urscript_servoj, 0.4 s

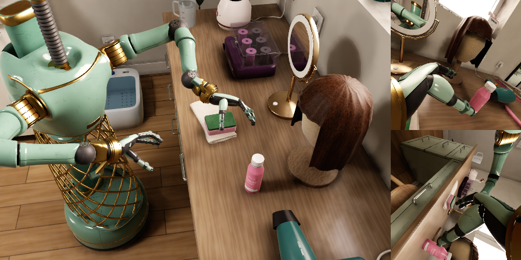R joints 129 44 48 113 2 -15 -146, 433 -27 95, 74 41 -53, -48 88 0, 81, tips 13 -9 104, 18 87 105, 3 88 105. L joints 117 49 59 103 24 46 -9, 575 179 135, 73 -59 -35, -63 -78 0, 81, tips 13 9 104, 18 -85 106, 3 -87 105. Torso joints 507. Camera 893 -435 866, -41 53 -74, 80 60 -1
servoj([2.2586, 0.7693, 0.8458, 1.9705, 0.0315, -0.2632, -2.5419]) # right
rq_move(0) # right
set_thumb([0.013, -0.009, 0.104]) # right
set_index([0.018, 0.087, 0.105]) # right
set_middle([0.003, 0.088, 0.105]) # right
servoj([2.0386, 0.8627, 1.0346, 1.8027, 0.4228, 0.8027, -0.1654]) # left
rq_move(0) # left
set_thumb([0.013, 0.009, 0.104]) # left
set_index([0.018, -0.085, 0.106]) # left
set_middle([0.003, -0.087, 0.105]) # left
set_torso([0.507])

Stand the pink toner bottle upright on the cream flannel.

servoj([2.2740, 0.7805, 0.8308, 1.9777, 0.0288, -0.2625, -2.5374]) # right
set_index([0.018, 0.088, 0.105]) # right
set_middle([0.004, 0.088, 0.106]) # right
servoj([1.8633, 0.6127, 1.0866, 1.4935, 0.3731, 0.7717, -0.0808]) # left
set_index([0.018, -0.087, 0.105]) # left
set_middle([0.003, -0.088, 0.105]) # left
